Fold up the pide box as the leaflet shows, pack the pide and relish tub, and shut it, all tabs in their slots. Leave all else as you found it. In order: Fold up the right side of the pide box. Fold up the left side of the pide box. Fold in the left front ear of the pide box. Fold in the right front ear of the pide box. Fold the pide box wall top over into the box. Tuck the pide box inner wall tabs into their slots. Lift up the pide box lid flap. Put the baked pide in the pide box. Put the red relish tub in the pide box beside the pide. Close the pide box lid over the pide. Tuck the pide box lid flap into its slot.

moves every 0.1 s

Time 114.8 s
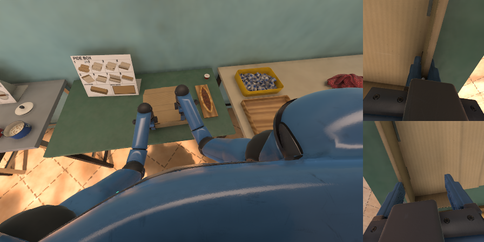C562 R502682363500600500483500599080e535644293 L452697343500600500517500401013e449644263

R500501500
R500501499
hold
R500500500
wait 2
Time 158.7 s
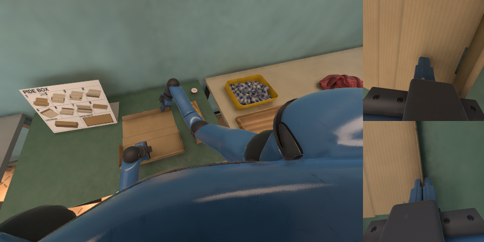C562 R466683373460591486468501595007e526634310 L451687301504593536529534410000e447647202

L500503500
L500508500
L500511500
L500511501
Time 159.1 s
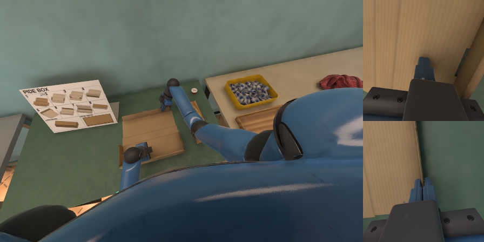C562 R466683373460591486468501595007e526634310 L451690302504593537529534410000e447647201

L500511500
L500511500
L500512500
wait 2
L500513500
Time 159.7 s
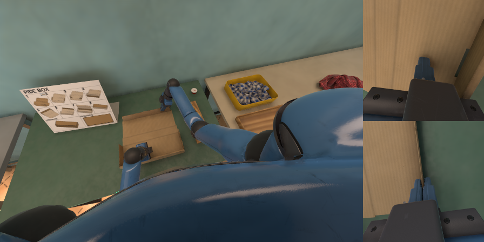C562 R466683374460591487468500595006e525634311 L451690302504593538529535411000e446646201

hold
hold
R501492499504500501500
R502480497509500502500
R504474496511500503500
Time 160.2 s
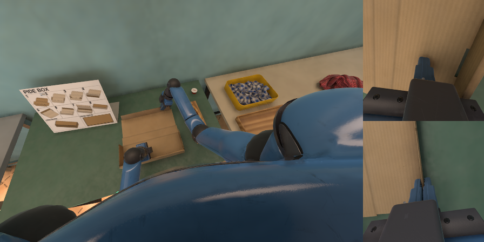C562 R467677372458591495469491594006e527637306 L451690302504593538529535411000e446646201

R505473495512500503500 L500512500
R504474493511500503500
R503474491511500503500
R503475488511500503500
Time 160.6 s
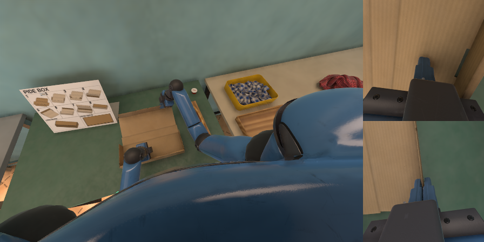C562 R468665368453588511470472591006e531642297 L451690302504593538529535411000e446646201

R503476486511500504500
R503478486511500504500
R503479486511500503500
R504479484512500503500
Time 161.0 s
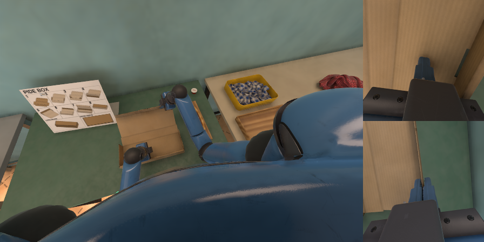C562 R470655361449582527472455585006e535646287 L451690302504593538529535411000e446646201

R505479483512500503500
R506480481511500503500
R506482480511500503500
R506483480511499503500
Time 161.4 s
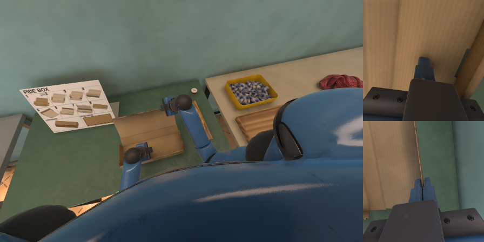C562 R473647351445573540474439575007e541650275 L451690302504593538529535411000e446646201

R505485481510499503500
R503491489507500502500
hold
hold
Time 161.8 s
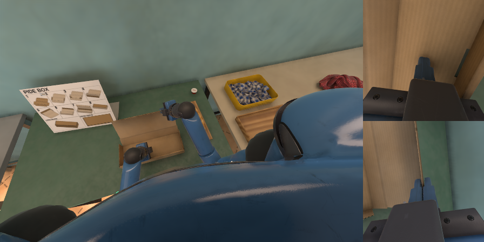C562 R474644346444569546475433570007e546651268 L451690302504593538529535411000e446646201

R499499503
L500513500
R500498500502500501500
R502495491506500502500
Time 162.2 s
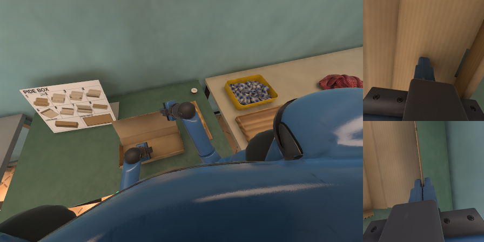C562 R474644345443568547476432569007e546651268 L451690302504593538529535411000e446646201

R504492481510500503500
R506492478512500504500
R506493479512500504500
R506494479511500503500
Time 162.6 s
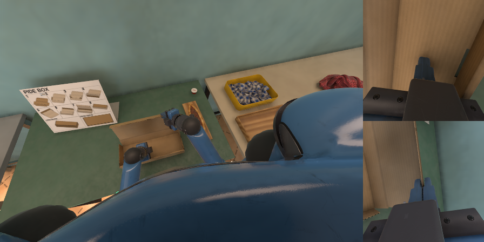C562 R477640335440555558480420556007e558650254 L451690302504593538529535411000e446646201

R505495479511500503500
R505497480512500503500
R505499480512500503500
R506500479511500504500
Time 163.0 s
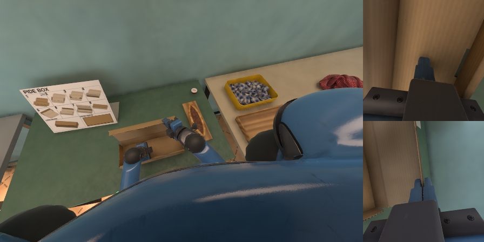C562 R480640326438541567484410541007e574646244 L451690302504593538529535411000e446646201

R506501478511499504500
R507502478512499503500
R507503479511500503500
R506503482509500502500
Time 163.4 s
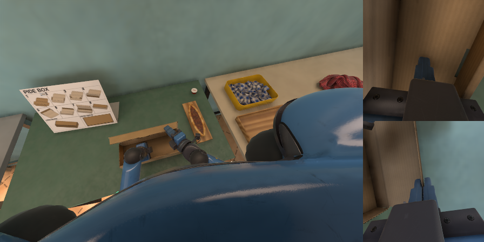C562 R483641315436526572489404525007e593638246 L451690302504593538529535411000e446646201

R505502487508500502500
R503501493
hold
hold
hold
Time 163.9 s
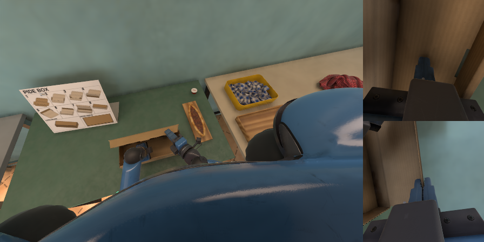C562 R483641312436522573490403520006e599636251 L451690302504593538529535411000e446646201

R498497511497500499500
R495496520493500498500
R494496526490501497500 L499513500498500499500
R493497530488501497500
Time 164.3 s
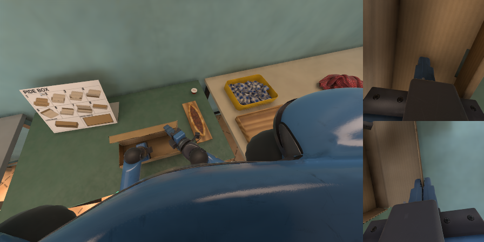C562 R481640319436531571487406530006e588640244 L451690302503593538529535411000e446647201

R491499531487500497500
R490501531487500496500
R490503531487500496500
R489505531486500496500
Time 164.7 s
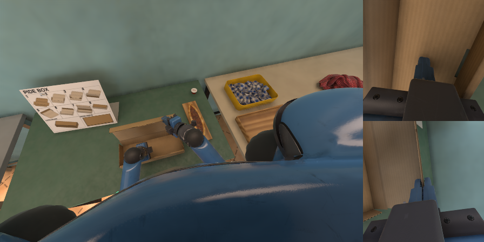C562 R478640332438548562482414549006e566648247 L451690302503593537529535411000e446647201

R489507531486500496500
R490509529486500496500
R490509527487500496500
R491509524488500496490
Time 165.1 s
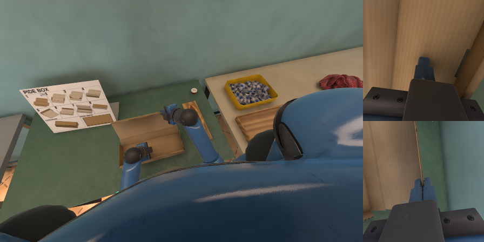C562 R474643344441564550477428565006e549651263 L451690302503593537529535411000e446647201

R492509520490500496500
R493508517492500497500
R495505510495500498500
hold
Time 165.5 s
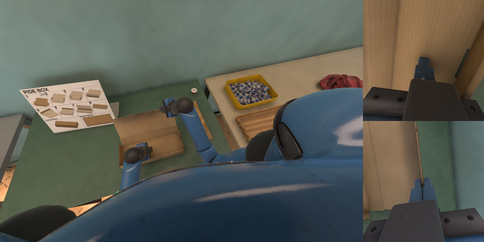C562 R472646351444572541474438574006e542650273 L451690302503593537529535411000e446647201

hold
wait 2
R499500501
hold
R499500502500500500500
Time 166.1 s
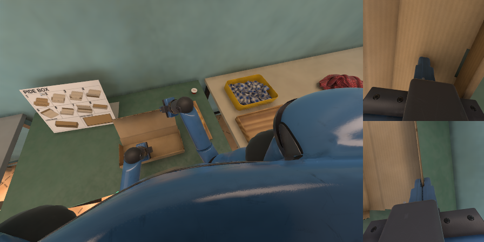C562 R473646351444572541474438574006e543650273 L451690302504593537529535411000e446647201

hold
R499500501
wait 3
R499500502500500500525
R499501502
hold
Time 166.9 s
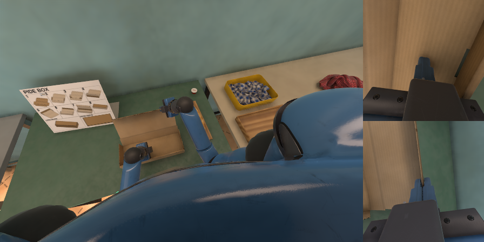C562 R473646350444572541474438574006e542650273 L451690302504593537529535411000e446647201

hold
hold
hold
R499501501500500500529
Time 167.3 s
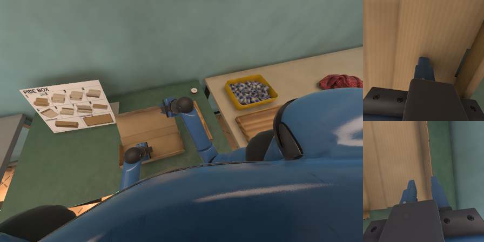C562 R473646351444572541474438574031e543650273 L451690302504593537529535411000e446647201

R499502501
R499502501500500500540
R501499500500500500535
R503495498
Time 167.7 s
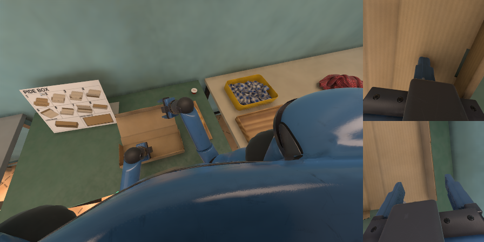C562 R473646350444572542475437574088e543650272 L451690302504593537529535411000e446647201

R505493497
R506492497
R504494498
hold
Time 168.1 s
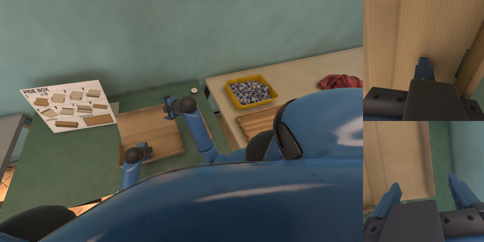C562 R476643348444572542475437574094e543650272 L451690302503593537529535411000e446647201

hold
hold
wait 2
R498499502
hold
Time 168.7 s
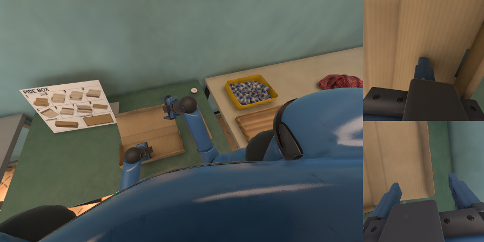C562 R475642348444572542475437574094e543650272 L451690302504593537529535411000e446647201

R498500501
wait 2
L499512499
R499496502e500494500 L499507499e501494500
R499487502e500486500 L499499499e501486500
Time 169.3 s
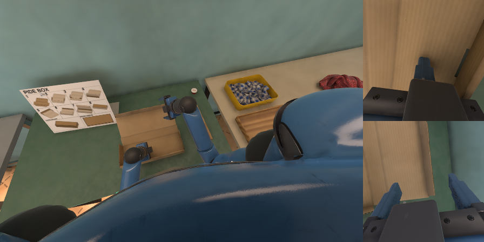C562 R475642348444572542475437574094e543650272 L451691302504593537529534411000e446647201

R499479501e499480501 L500488499e500480500
R500475499e498478502 L500477500e500479501
R501476498e499479502 L500475500e500479501
R501478499e499480501 L500478499e500480500
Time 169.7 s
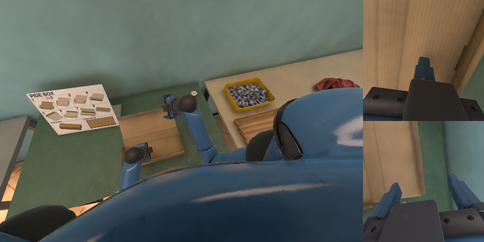C562 R476641348444572542474438574094e543650273 L451691301504593536529533410000e447647201

R500481500e500480500 L501481500e500480500
R499484501e501480498 L500484501e500480500
R499490501e503482496 L500489500e500481499
R500497500
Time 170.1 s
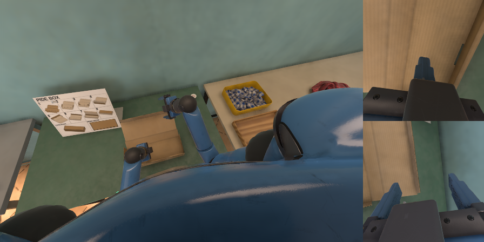C562 R475642348444572542475437574094e543650272 L452693301504593536529533410000e447647200

hold
hold
hold
hold
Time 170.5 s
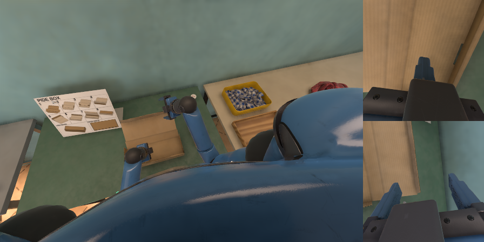C562 R476642348444572542475437574094e543650272 L452693301504593536529533410000e447646200

R508505502497506499500 L496499498
R516511504494512499500 L492497494500500501500
R520513504493513500500 L490496492500500502500
R521512505493513500500 L489495492500499502500
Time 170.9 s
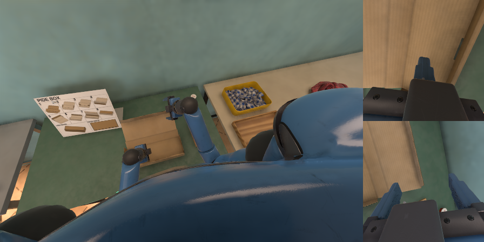C562 R481646349451575544485443581094e545650270 L449692299503593536529534410000e448646198

R522512505493513499500 L488495491499499502500
R522512505493513499500 L486494491499500502500
R522511505493513499500 L484494490500500502500
R521511505493513499500 L484494489500500502500
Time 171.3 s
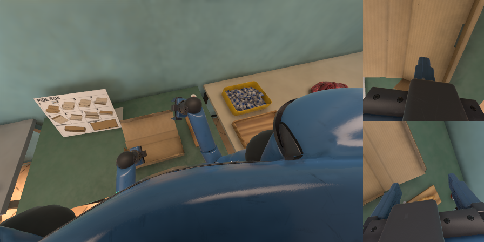C562 R491652352460581544502453588094e546651269 L442689295500594535528534410000e452644195

R521511505493513499500 L483494489499500503500
R520510505493513500500 L481493490
R520511505494514500500 L481493490499500502500
R520512504494513499500 L482493490499499503500
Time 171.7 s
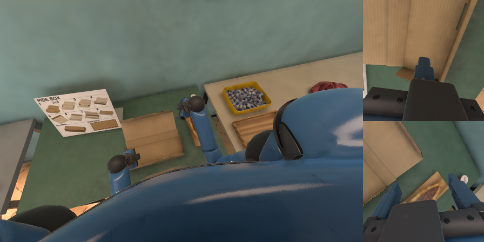C562 R500657354470585543520462590094e547651269 L434686290498594534527534410000e457643194

R519512503493513499500 L483493490
R519512504493513499500 L485493490500500502500
R520511503493513499500 L486494491500500503500
R520511503493513499500 L488495491
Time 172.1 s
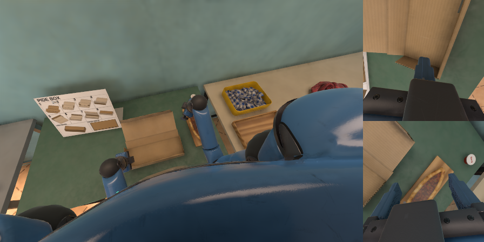C562 R509662356479590538538472588094e547651269 L427683286494594534526534410000e463643194

R516514502493513499500 L490496492499500501500
R511516500493513499500 L492497494499500501500
R509518499493513499500 L495498497
R509518499493513500500
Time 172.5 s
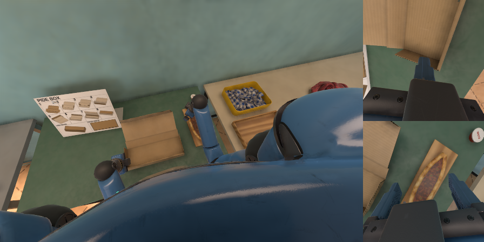C562 R515669356487594531555481581094e547650270 L424682283493594533526534410000e466642195

R509517499493513500500
R509517500493513499500
R510517501493513499500 L500500500
R510517501494513499500
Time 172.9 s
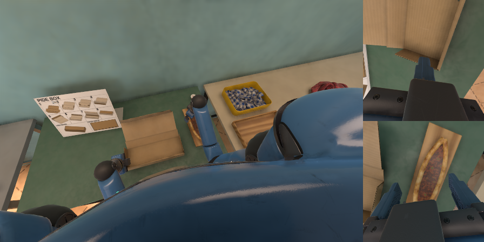C562 R519677356493597523571488570094e547650272 L424682283493594533526534410000e466642195

R510517500494513499500
R510517500493513500500
R510517500493513500500
R510518500493513499500
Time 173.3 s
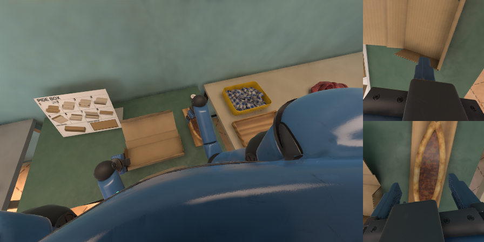C562 R524685356498599514583495555094e546650274 L424682283493594533526534410000e466642195

R510517499493513499500
R510516499493513500500
R509516499493513500500
R508515499494512499500
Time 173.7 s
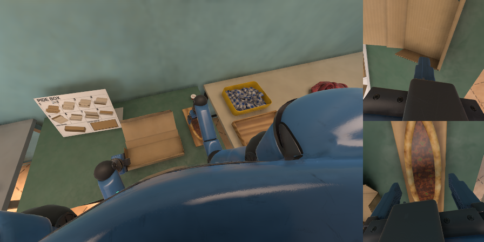C562 R528693356500600502593499537094e546649278 L424682283493594533526534410000e466642195

R505509500497507499500
R501502500499502500500
hold
R500499500
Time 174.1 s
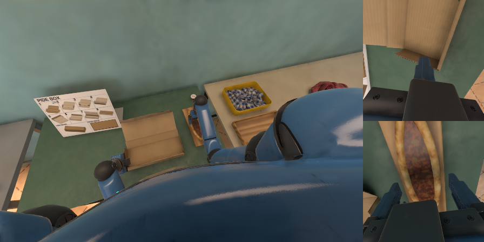C562 R529695355501600499595500531094e546649279 L424682283493594533526534410000e466642195

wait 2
R500500499
R501499499
R501499499
hold
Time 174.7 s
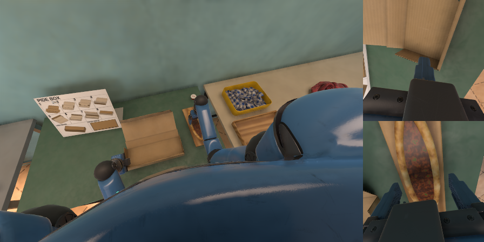C562 R530695355501600499595500531094e546649279 L424682283493594533526534410000e466642195

hold
hold
R498507499
R496513498
R496514498
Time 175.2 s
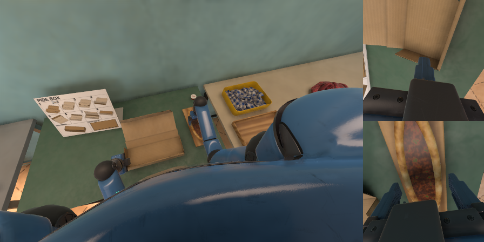C562 R529698355501600499595500531094e546649278 L424682283493594533526534410000e466642195

R498514500
R500514501
R500513501
R499510500
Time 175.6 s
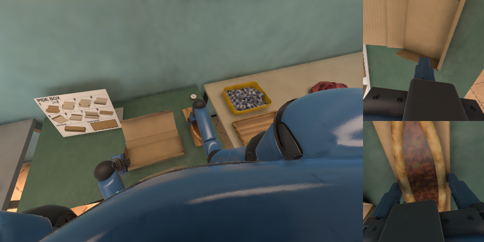C562 R528704355501600499595500531094e546649278 L424682283493594533526534410000e466642195

R499508500
hold
hold
R502500499501500501500
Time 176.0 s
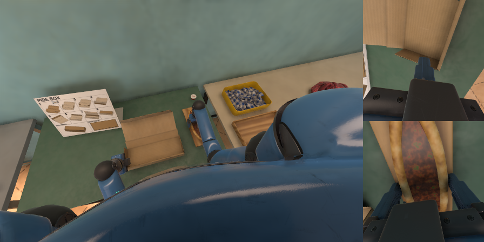C562 R528706355501600499595500531094e546649278 L424682283493594533526534410000e466642195

R503500499501500501497
hold
hold
R500500500500500500497
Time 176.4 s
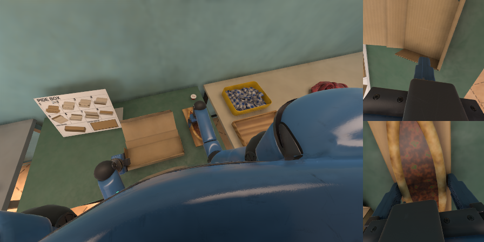C562 R529706355500600500595500531091e547650277 L424682283493594533526534410000e466642195

hold
R500500500500500500497
hold
R500500500500500500497
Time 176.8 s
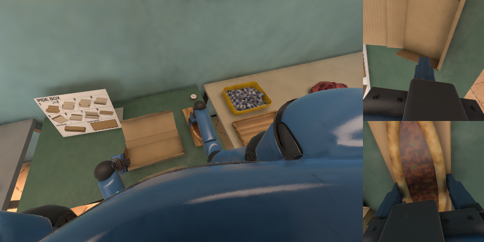C562 R529706355500600500595500531085e547650277 L424682283493594533526534410000e466642195

hold
R500499500500500500497
hold
R500500500500500500497
hold
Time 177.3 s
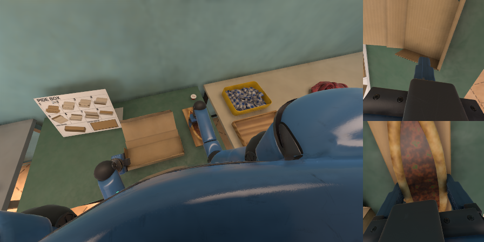C562 R529706355500600500595500531080e547650277 L424682283493594533526534410000e466642195

hold
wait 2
R500497500
R500493500
R501488499500499500500
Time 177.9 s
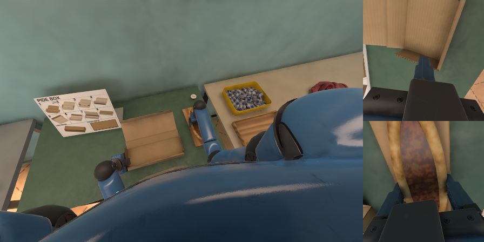C562 R529705355500600500595500531080e547650277 L424682283493594533526534410000e466642195

R501484499
R500480496500498500500
R500478495500497500500
R500486496
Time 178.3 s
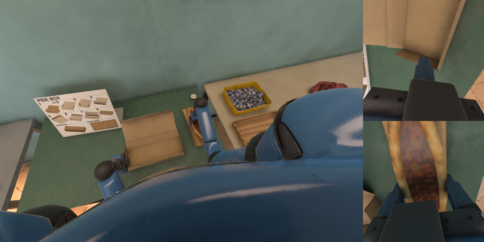C562 R529696353500600500594500534080e547650276 L424682283493594533526534410000e466642195

hold
hold
R500499500
R500497498500499500500
R500491489500495500500
